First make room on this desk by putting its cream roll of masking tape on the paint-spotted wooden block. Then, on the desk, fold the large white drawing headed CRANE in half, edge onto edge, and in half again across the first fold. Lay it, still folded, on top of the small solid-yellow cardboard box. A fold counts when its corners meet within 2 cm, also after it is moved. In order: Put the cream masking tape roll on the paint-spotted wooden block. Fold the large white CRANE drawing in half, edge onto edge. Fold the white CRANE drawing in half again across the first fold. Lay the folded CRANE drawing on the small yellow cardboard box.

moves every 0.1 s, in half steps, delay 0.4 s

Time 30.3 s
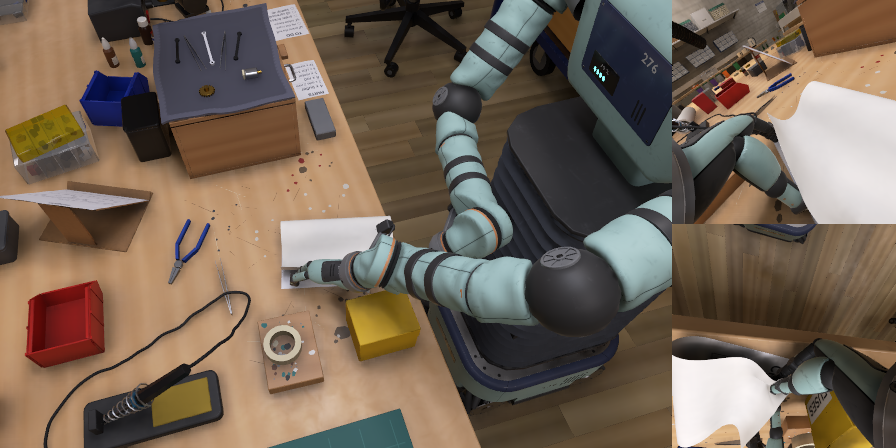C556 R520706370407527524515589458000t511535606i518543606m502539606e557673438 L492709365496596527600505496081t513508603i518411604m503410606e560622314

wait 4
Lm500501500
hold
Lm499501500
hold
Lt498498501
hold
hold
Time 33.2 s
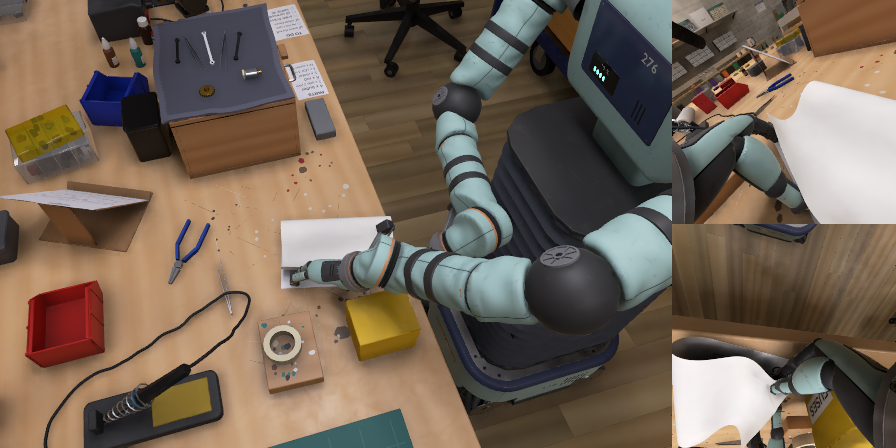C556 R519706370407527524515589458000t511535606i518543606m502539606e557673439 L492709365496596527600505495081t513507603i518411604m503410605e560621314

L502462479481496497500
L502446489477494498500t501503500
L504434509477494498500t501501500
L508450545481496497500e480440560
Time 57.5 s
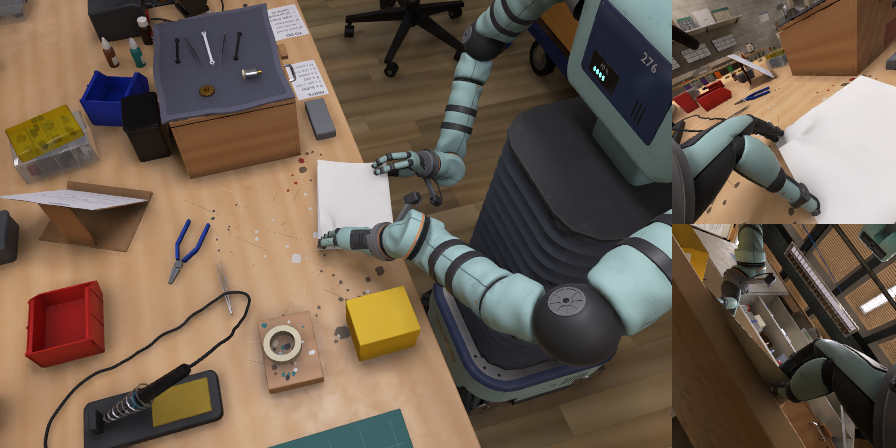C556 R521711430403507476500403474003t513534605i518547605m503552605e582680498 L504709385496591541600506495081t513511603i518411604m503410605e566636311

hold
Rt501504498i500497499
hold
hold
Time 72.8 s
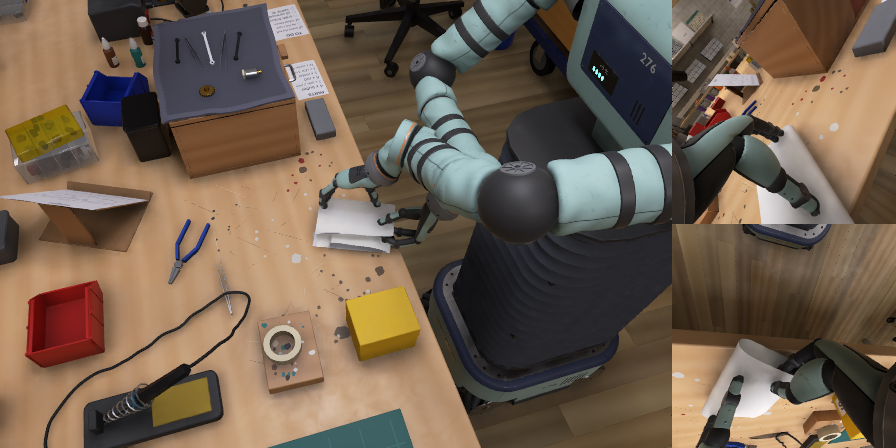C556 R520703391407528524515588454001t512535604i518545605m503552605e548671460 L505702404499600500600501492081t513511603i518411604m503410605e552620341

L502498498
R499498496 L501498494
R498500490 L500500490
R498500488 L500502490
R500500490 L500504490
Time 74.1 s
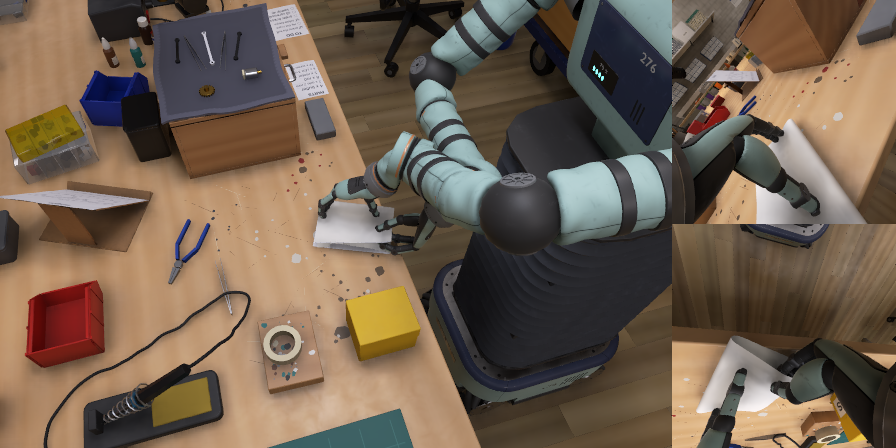C556 R519704388407528524515588454001t512535604i518545605m503552605e547670457 L505706400499600501600501492081t513511603i518411604m503410605e552622339

L502464500
L502460502
L503462506
L505476517
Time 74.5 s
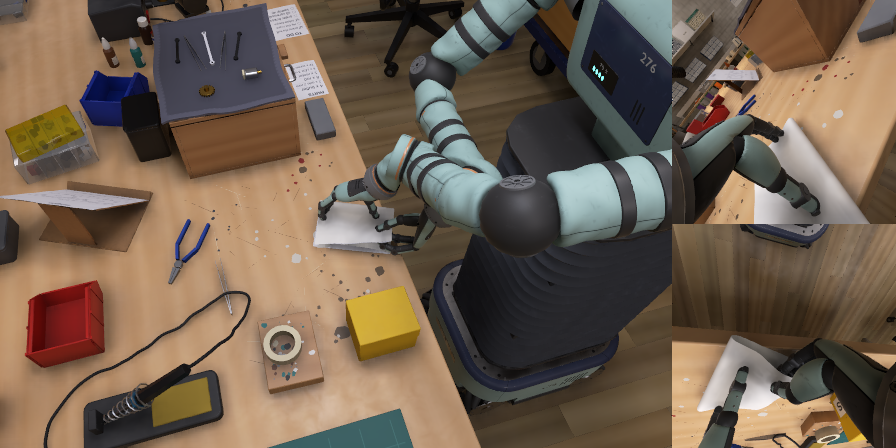C556 R519704388407528524515588454001t512535604i518545605m503552605e547670457 L505706400499600501600501492081t513511603i518411604m503410605e552621339

L505492528
L504514524
L504530511
L503538504
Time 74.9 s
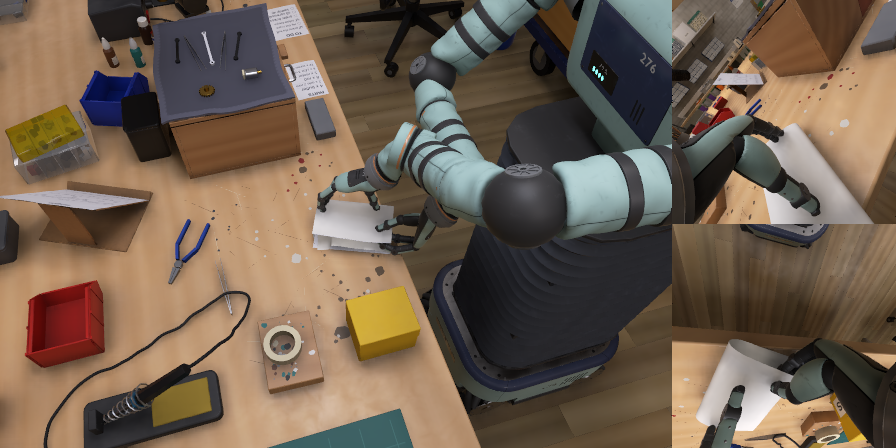C556 R519704388407528524515588454001t512535604i518545605m503552605e547670457 L505698401499600501600501492081t513511603i518411604m503410605e552616339

L502536500
L504520501
hold
L502498500
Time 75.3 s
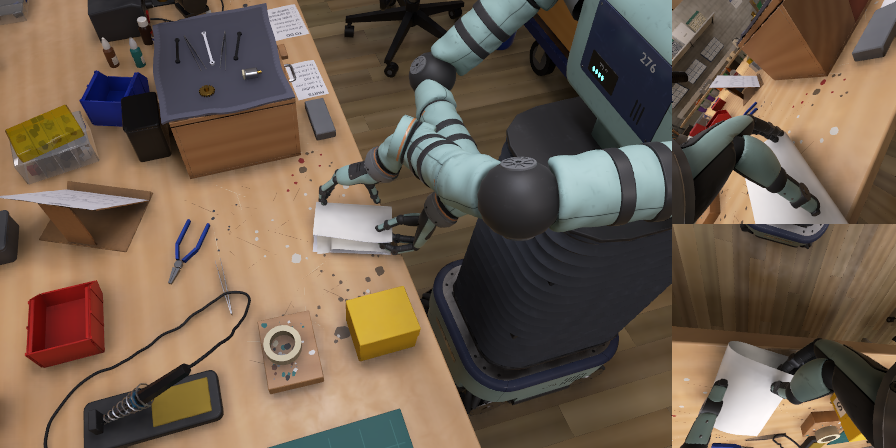C556 R519704388407528524515588454001t512535604i518545605m503552605e547670457 L505702405500600501600501492081t513511603i518411604m503410605e552621343

hold
hold
hold
R502498498t500489501i499510500m500501500 L501498496
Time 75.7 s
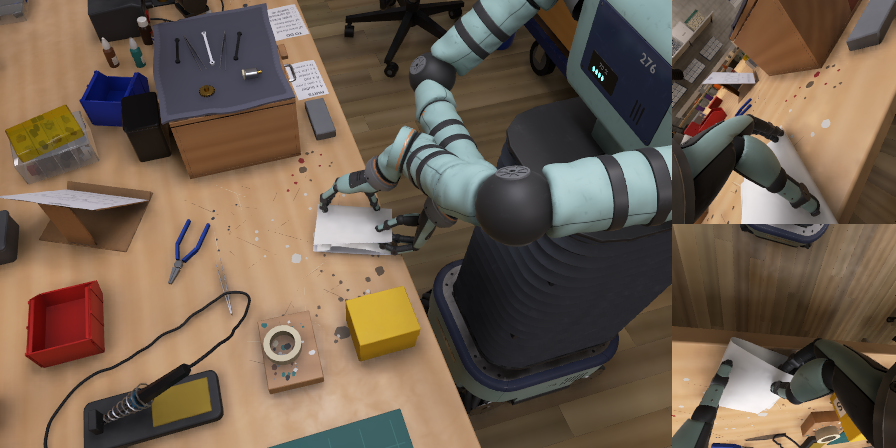C556 R519704388407528524515588454001t512535604i518545605m503552605e547670457 L505707405499600501600501492081t513511603i518411604m503410605e552624343

R501498496t500488501i499511500 L501502492
R501496496t500488501i499511500e493492495 L501504492
Rt500496500i500503500 L501506492
R502498500t500501500 L503508493
L504508497e501502504
L502510498
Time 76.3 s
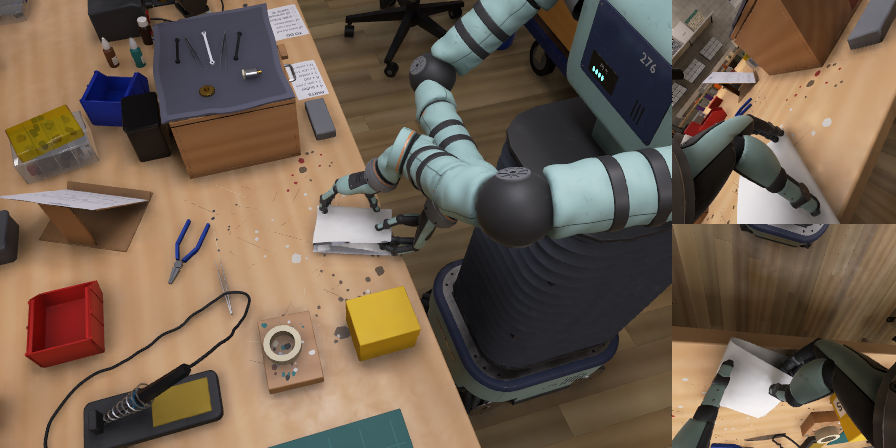C556 R519704387407528524515588454014t512526604i518553605m503553606e547670457 L505707404499600501600501492081t513511603i518411604m503410605e552624342

R504496499 L502510500
R519494494
R537490493 Lm500501500
R550488507496500501500 Li500501501
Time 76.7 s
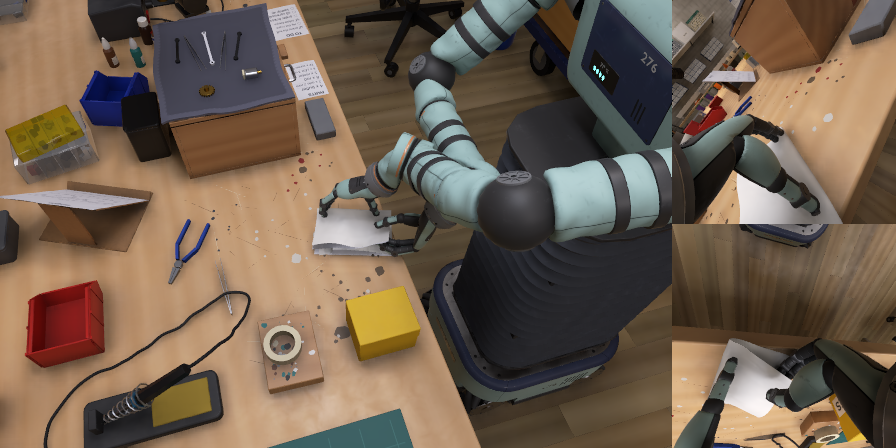C556 R519704387407528524515588454016t512525605i518554605m503553606e546669456 L505709403499600501600502492081t513510603i518410604m503410605e552624343

R552490527490502502500
R535498549480504504500 L502504500t499500500m501501500
R516502564470504505500
R509506570466504504500
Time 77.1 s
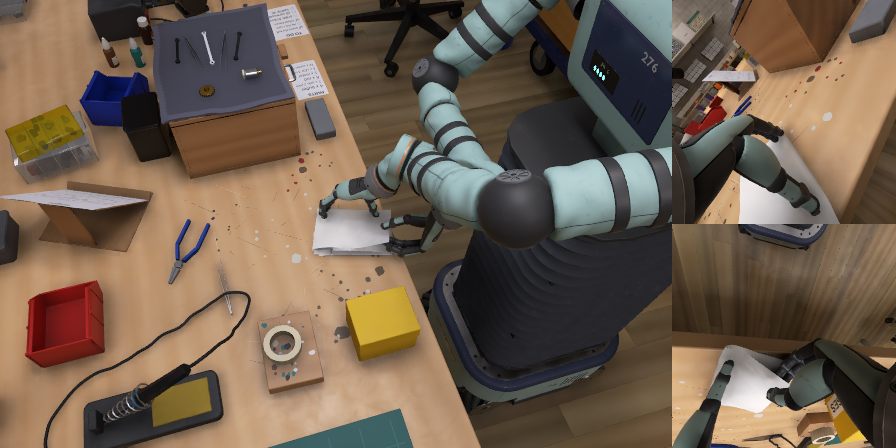C556 R525703386407528523515587454015t512526605i518554605m503553606e550673456 L505709403498600501600502492081t513510603i518410604m503410605e552625343

R509506570466506504500e491476597
R508506568469506506500
R507506570469504506500
R501504575470504505500
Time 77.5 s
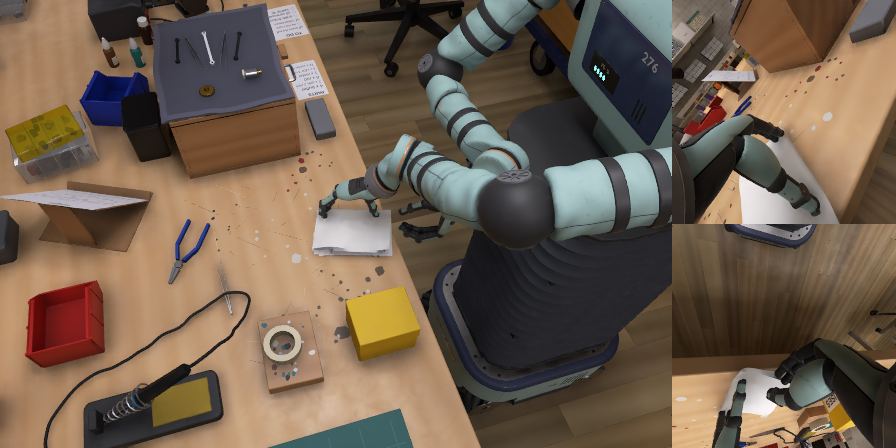C556 R531703398407530520512578439015t512526605i518554605m503553606e552673474 L505709403499600501600502492081t513511603i518411604m503410605e552625343

R497500582476504504500
R493498585480502504500e506436590
R491498587480502504500e510428588
R488498590482502503500 Li499499500
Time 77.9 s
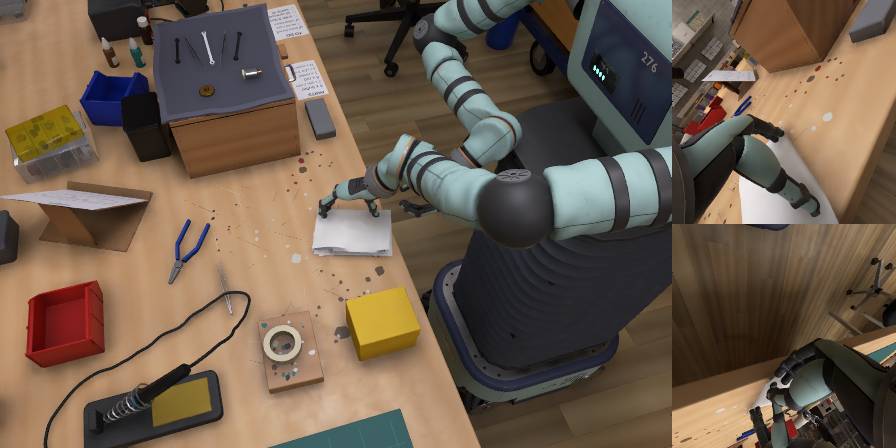C556 R533705413406531516507561421015t512526605i518554605m503553606e552666495 L505709403499600501600502492081t513511603i518412604m503410605e552625343

R489498587482502503500
R492498579484502503500 Lm501500501
R493498562488502502500 Lt500499501
R494498536494500501500
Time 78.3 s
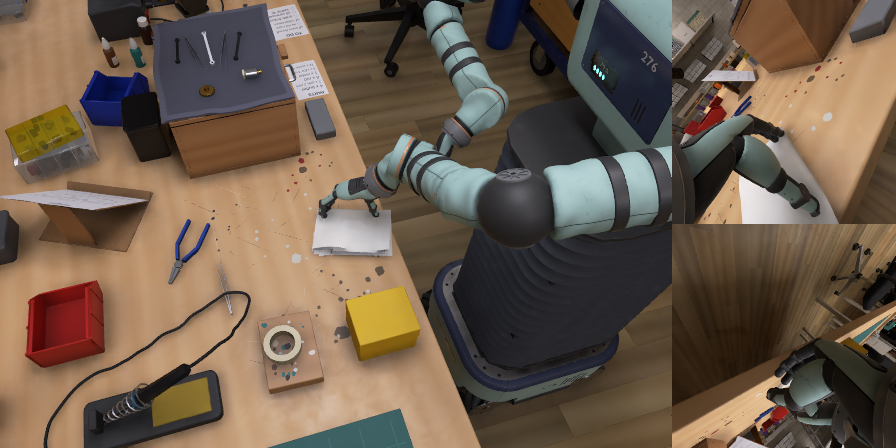C556 R531705432406531512504547412015t512526605i518554605m503553606e556651515 L505709403499600501600502492081t513511603i518412605m503411605e552625343

R498498511498500500500
hold
hold
hold
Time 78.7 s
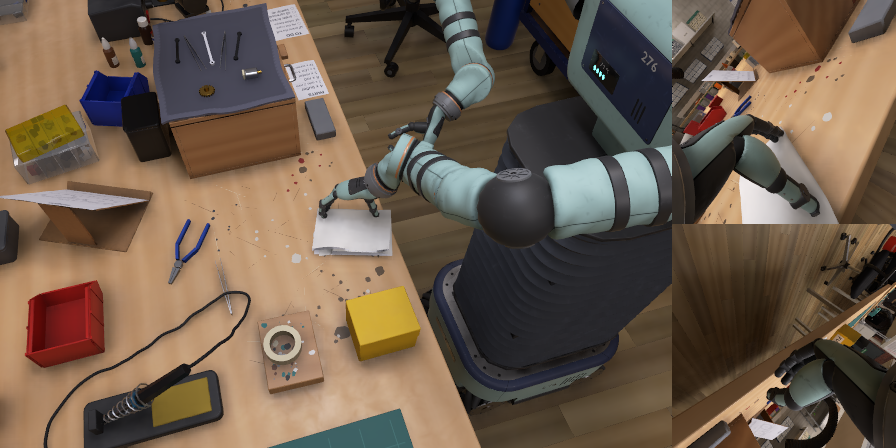C556 R529705448406531510503538407015t512526605i518554605m503553606e561640525 L505709403499600501600502492081t512511603i517411604m503410605e552625343

Li501500500
hold
R500496498
hold
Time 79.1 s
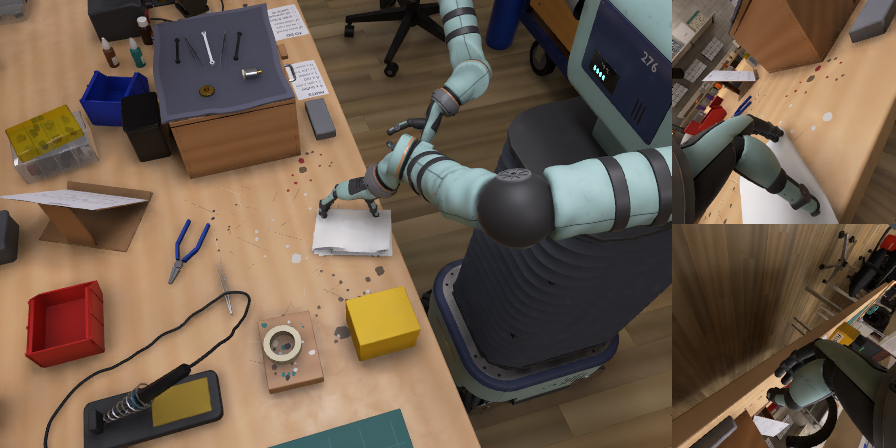C556 R529705448406531510503537407015t512526605i518554605m503553606e561640525 L505709403498600500600502492081t513511603i518411604m503410605e552625343

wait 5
Lt500498500m501501500
hold
Li500501500
Lt500498501
hold
hold
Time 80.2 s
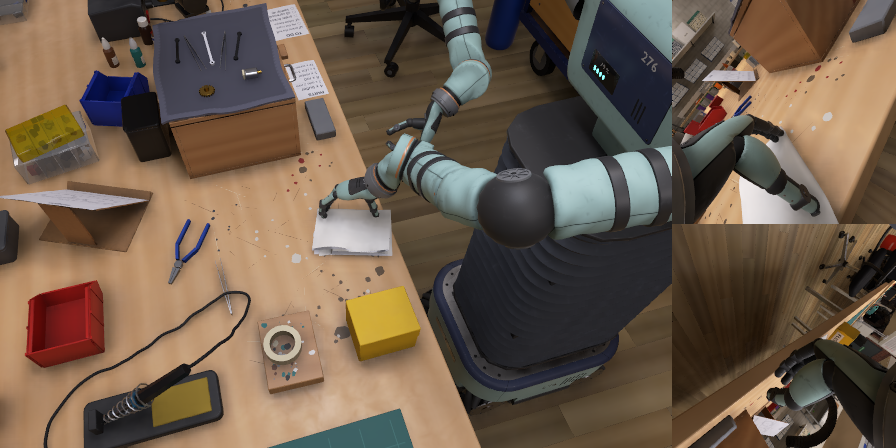C556 R529705448406531510503537407015t512526605i518554605m503553606e561640525 L505709403498600500600502492081t513511603i518410604m504410605e552625343

hold
R502498498 L504508499492502499500
L504512501486502501500i500503501
L504512501490500500500i500504501m500500501
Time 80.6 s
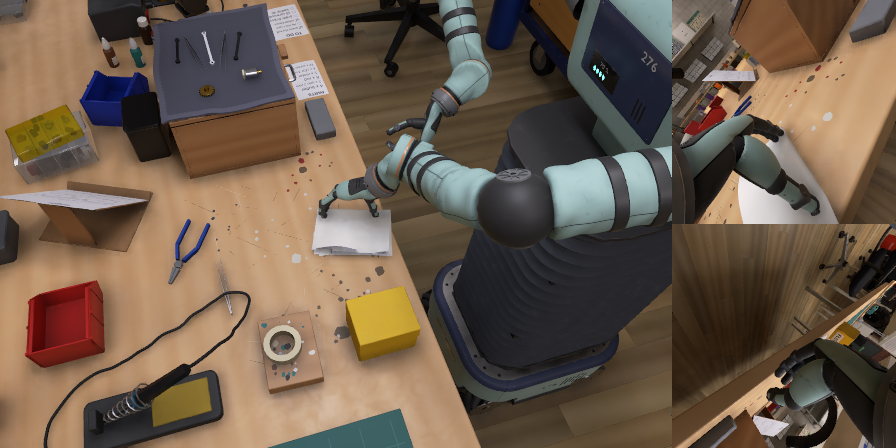C556 R529705448406531510503537407015t512526605i518554605m503553606e561640525 L505709403499600501600501492081t513510603i518411604m504410605e552625343

L504508499i500505501
L504496497i500507502
L506480497498500500500i500507502
L511474502494494501500i500508502
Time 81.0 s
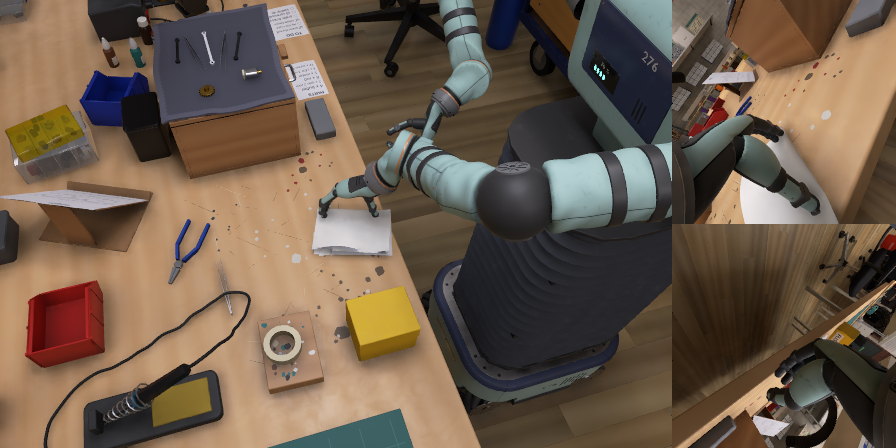C556 R529705448406531510503537407015t512526605i518554605m503553606e561640524 L505709403498600494600501492081t513510603i518411604m504410605e552625346

L515480505490490502500i500501501
L517494505490490502500t500501499i500495499
L515508505494492499500i500493498m500500499
L508518501
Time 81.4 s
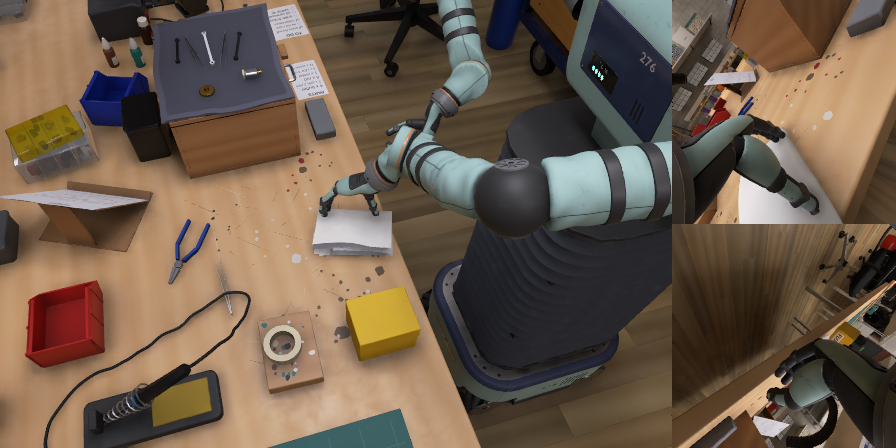C556 R528705448406531510503537407015t512526605i518554605m503553606e561640524 L506707403498600492600501494081t513509604i518418606m504410606e552622346

L504520499t500501500i500497499
L502516500
L502514500500500500500
hold
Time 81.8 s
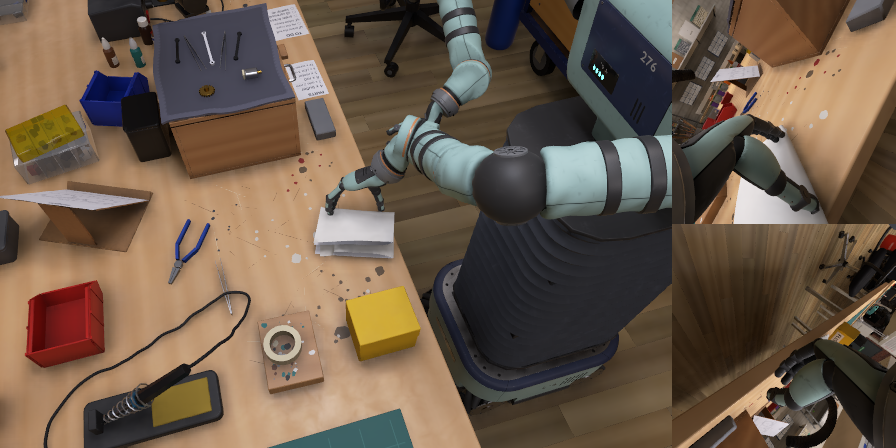C556 R529705448406531510503537407015t512526605i518554605m503553606e561640524 L508708404499599487600501500081t513510603i518412604m504411605e552624350

Lm500500501
Li502501500
hold
Lt501499500
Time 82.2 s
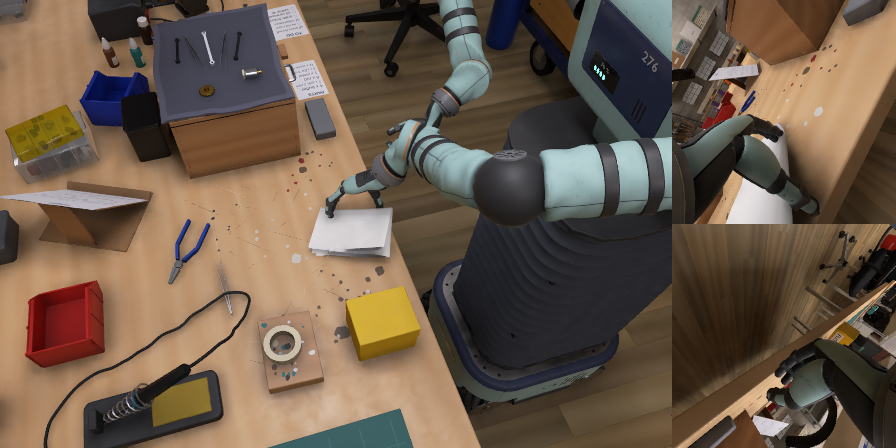C556 R529705448405531510503537407015t512526605i518554605m503553606e561640524 L508710404497599486600502500081t512511603i517410604m503410604e552625351

Lt502499500
hold
L504500497t502498501i501503501m501499501e499494504
L504492497i501504501
L502482500i500506502m501500501
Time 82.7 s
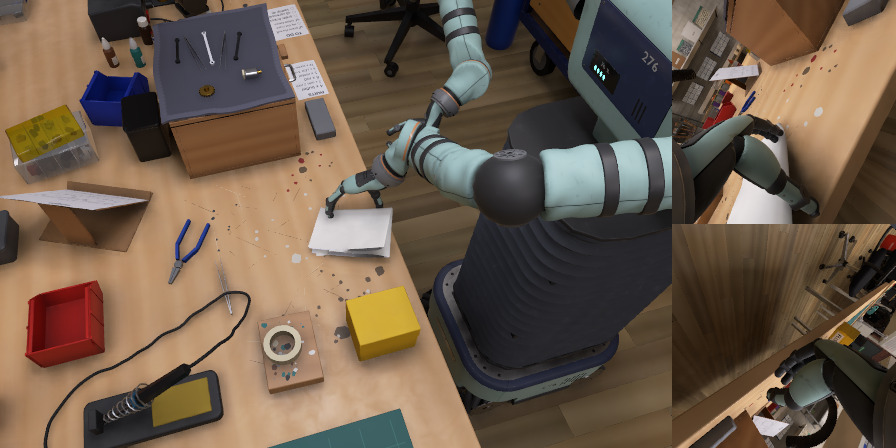C556 R529705448406531510503537407015t512526605i518554605m503553606e561640524 L508710404497599486600503500081t512511603i518410603m503411605e552625351

L502474500i500507502
L504472497t499500500i499500501
L504476497t499501500i499496500m499500500
L502484500i499495499
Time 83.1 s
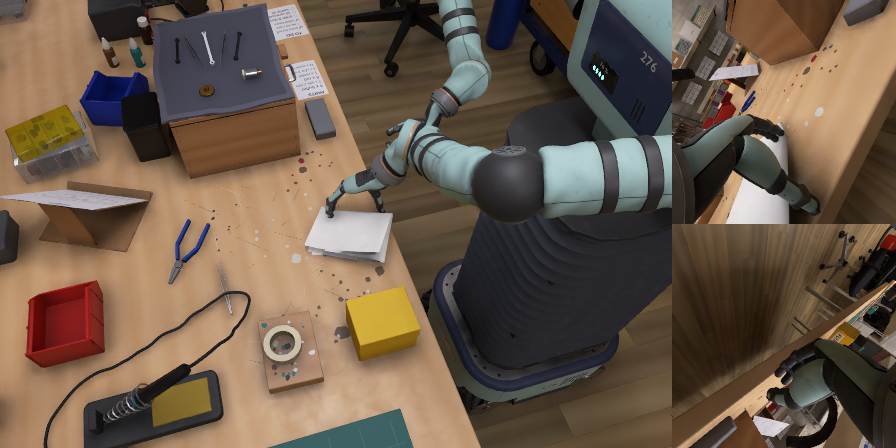C556 R528705448406531510503537407015t512526605i518554605m503553606e561640524 L508708404498599486600502500081t514510603i519414604m504410606e552623351

Li500497499m499500499
L502498498
hold
hold
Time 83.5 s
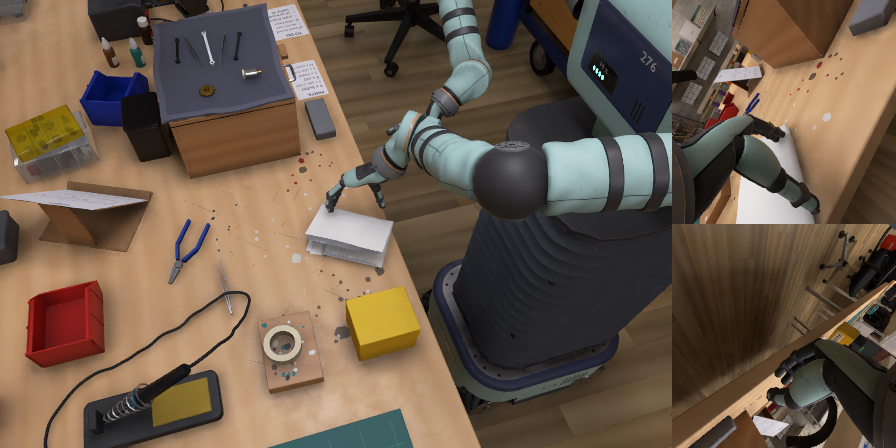C556 R529705448406531510503537407015t512526605i518554605m503553606e561640524 L508704404499599486600501500081t513510603i518413605m504410606e551620350

hold
hold
L502496498
hold
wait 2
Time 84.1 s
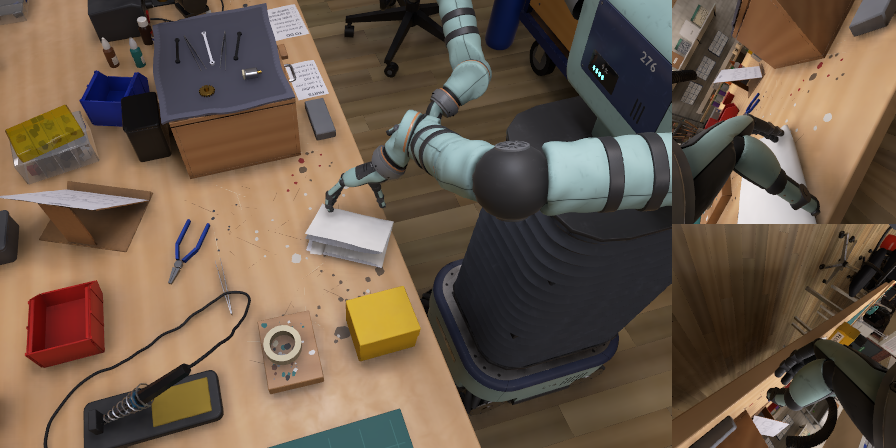C556 R529705448406531510503537407015t512526605i518554605m503553606e561640524 L508704404499599486600501500081t513510603i518411604m503410605e551620349

L508496488502514500500
L513496479506526501500
L514500477508532501500
L513506479506530499500
L508514486504518499500
L505520495
L504522499
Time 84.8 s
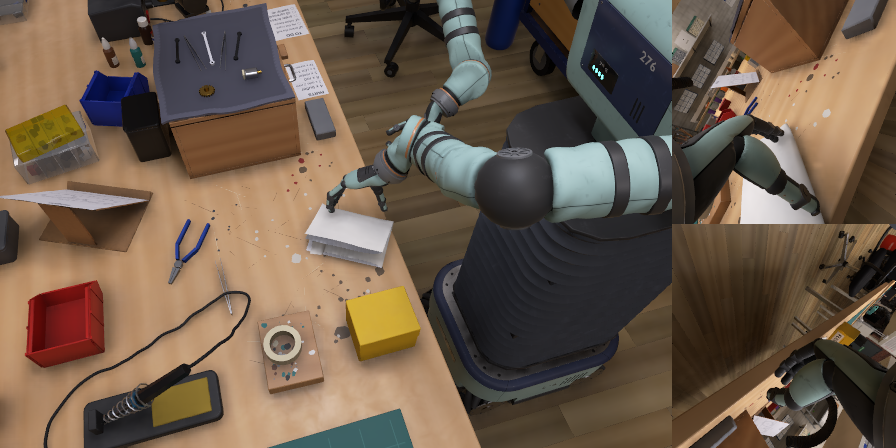C556 R529705448406531510503537407015t512526605i518554605m503553606e561640524 L509704401497599489599502487081t513510603i518411604m503410605e552619341

L502520500e500514510
L502516500500500500500
L502514500
L502516498
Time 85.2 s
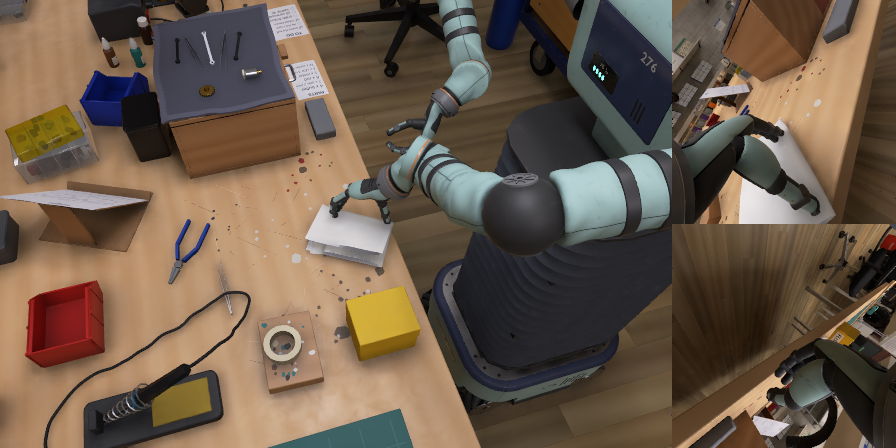C556 R529705448406531510503537407015t512526605i518554605m503553606e561640524 L510708399496600492597502476081t513511603i518411604m503410605e553622338

hold
Lt502499500
Lm501500501
hold
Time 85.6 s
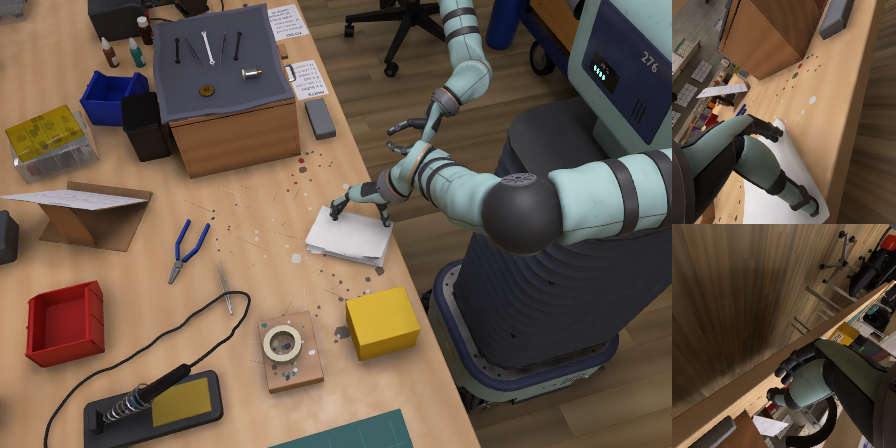C556 R529705448405531510503537407015t512526605i518554605m503553606e561640524 L510709399496600492597502476081t512511603i517411604m503410605e552623339

Li502500500
Lt503498501m502501501
hold
hold
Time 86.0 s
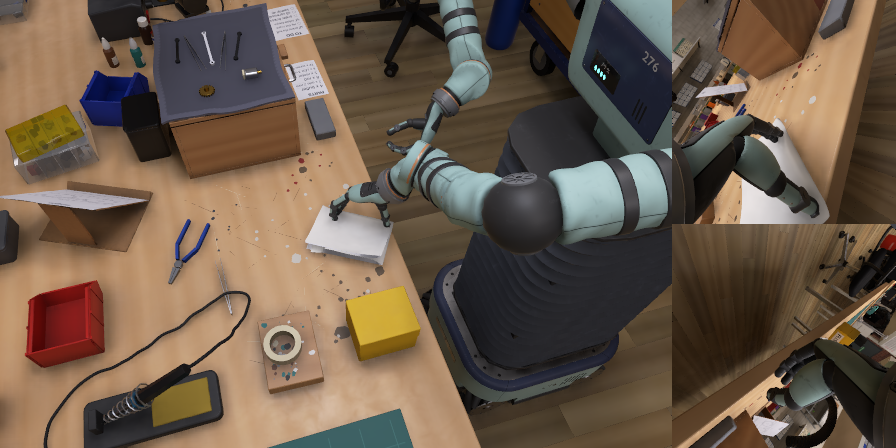C556 R529705448406531510503537407015t512526605i518554605m503553606e561640524 L510710399496600492597502476081t512512602i517411604m503410605e552623339

hold
Lt503497501
Lt503496501
Lt503495501
hold
Lt503494501
Lt503494501m501501501
hold
Lt503496500
Lm501502501
Lt503496501i501502501
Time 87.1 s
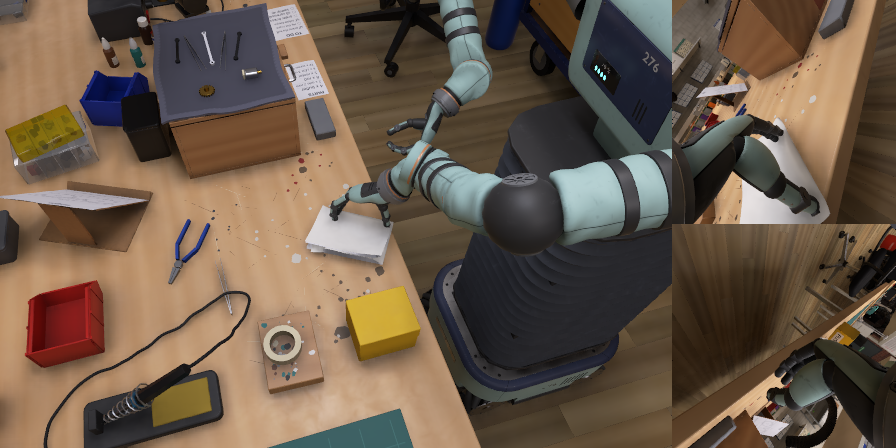C556 R529705448405531510503537407015t512526605i518554605m503553606e561640524 L510709399496600492597502476081t513510603i518410604m504409605e552623339

Lt503495501
Li501503500m501503501
Li501502500
L502514500
hold
Li500504501m500503502
Li500506502
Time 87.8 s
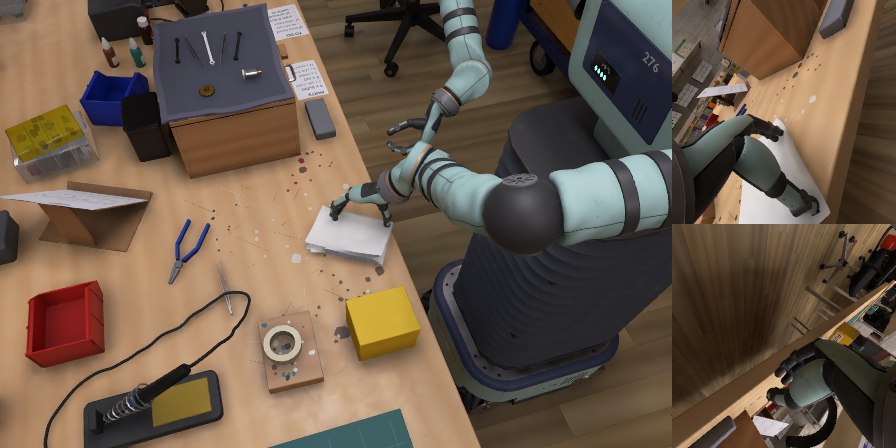C556 R529705448406531510503537407015t512526605i518554605m503553606e561640524 L510710399496600492597502476081t513511602i518410604m504410605e552623339

Li500507502
Li500508503
Li500509502
L502506498i500510502m501503501
L502496498i500510502
L504484499i500510502
L504474499i500509502
L492472503498500500500t500499501i500506502m500499500
L479476510496500501500t498503501i500492499m500498499
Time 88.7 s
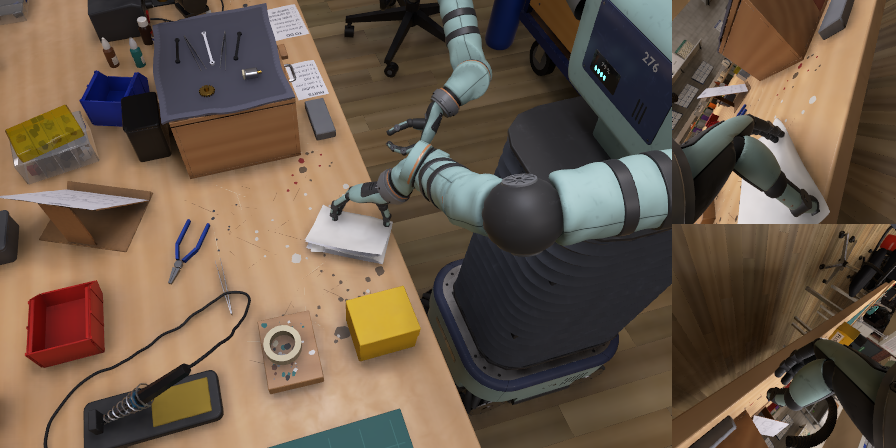C556 R529705448406531510503537407015t512526605i518554605m503553606e561640524 L510709399496600492597502476081t514509602i518415605m503411606e552622339

L476494512i500488497
L477512510t498503500i500488497
L487514504t499502500
hold
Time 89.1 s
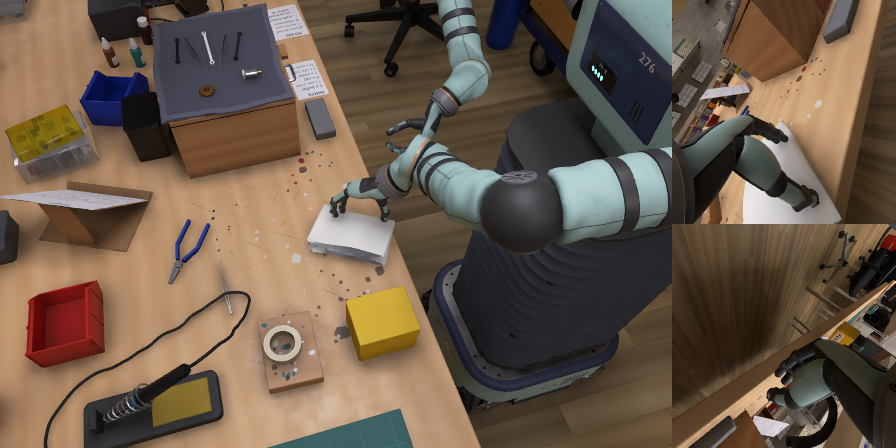C556 R529705448406531510503537407015t512526605i518554605m503553606e561640525 L509705400496600491597502475075t515506603i518424608m504412606e552619340

hold
hold
hold
hold
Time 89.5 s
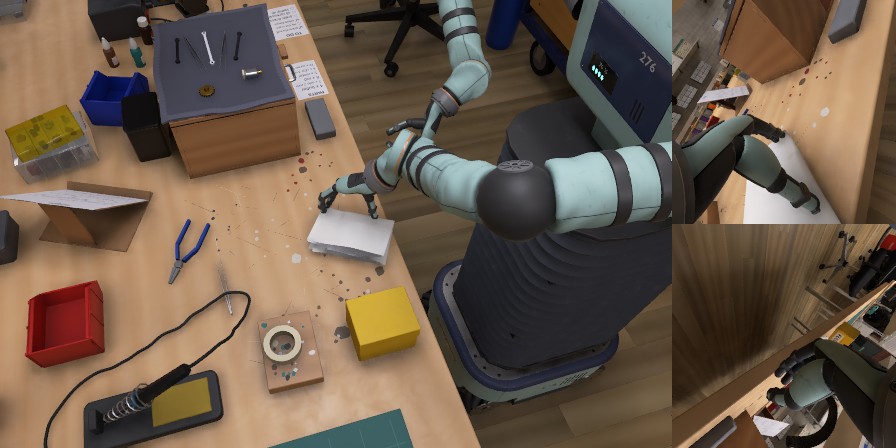C556 R529705448406531510503537407015t512526605i518554605m503553606e561640525 L504707402496599490597501476081t513510603i518412605m504411605e552621343

L502500502492500503500
L503504504487498504500e499500531
L502510502491498504500
L504514501
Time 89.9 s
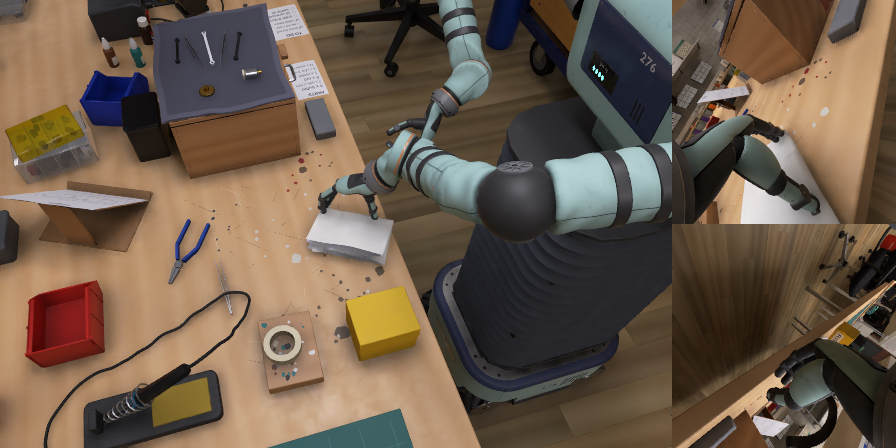C556 R529705448406531510503537407015t512526605i518554605m503553606e561640525 L504707402496599490597501476081t513510603i518411604m504411605e552621343

L504516499
L504514497
L504514497
L504516497
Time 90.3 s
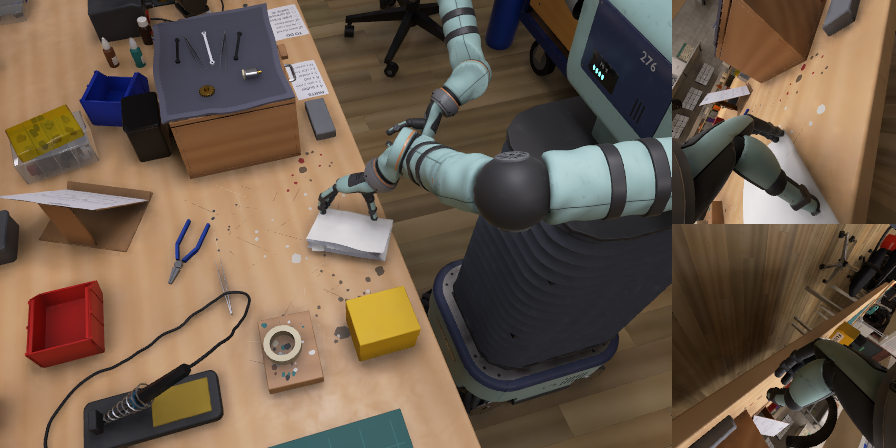C556 R529705448406531510503537407015t512526605i518554605m503553606e561640524 L504709402494598484597502476081t513510603i518411604m504411605e552622347

Lm500499500
Lm500499500
Lt503500500i502500500
hold
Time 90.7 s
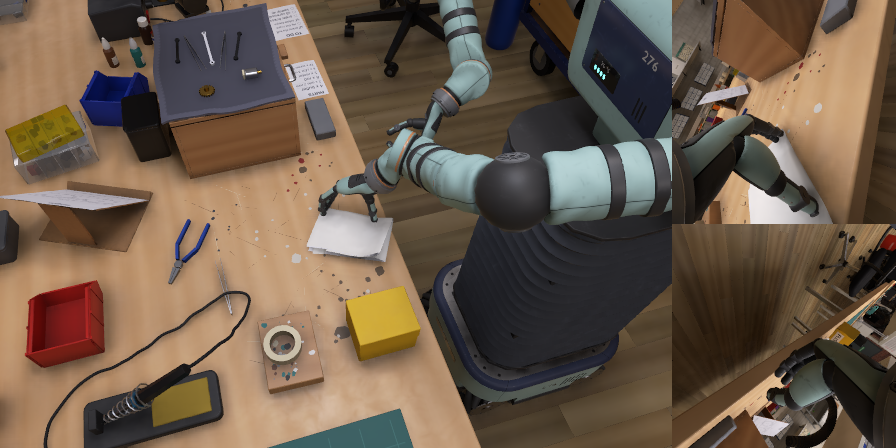C556 R529705448406531510503537407015t512526605i518554605m503553606e561640524 L504709403494598483597502477081t511511603i517411604m503411605e552623347

L503512495t503492502i501503501m500502500
L503498495t502486502i501508501m500508500
L504484497t501482502i501513501m500512500
L502470498m500512500
L504464499500498502500t500487500m500512500
L510474498505488503500t500488500i500507499m500512500e498484498
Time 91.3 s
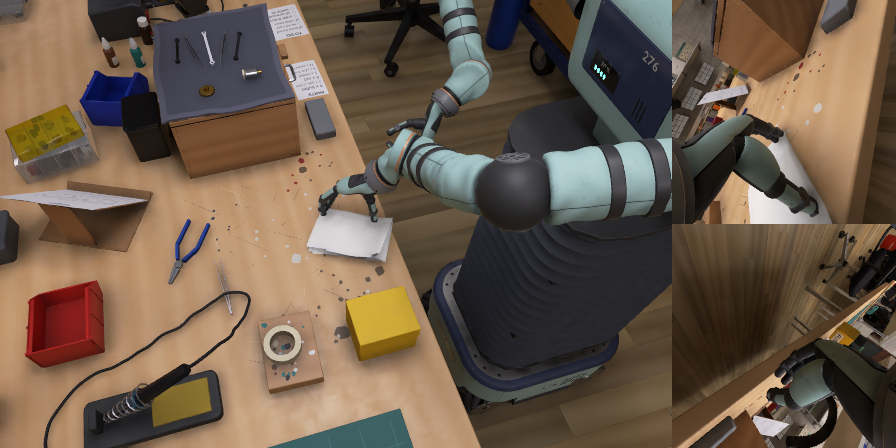C556 R529705448406531510503537407015t512526605i518554605m503553606e561640524 L505709402494598484597502476081t512509603i517413605m503413605e552623347

L515486495509480504500t500486500i500511500m500512500e500494498
L515494495507484505500t500487500i500512500m500512500
L513496496i500512500m500512500
Lt500497500i500511500m500505500
